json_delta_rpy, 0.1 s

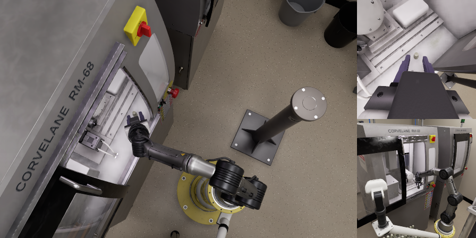R 452 -86 49, 42 -43 -80, -72 -69 0, 34. Camera 195 95 1236, 9 -20 -98, -90 -43 1

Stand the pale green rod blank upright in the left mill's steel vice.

{"arm": {"position": {"x": 3.2, "y": -3.3, "z": -4.9}}}
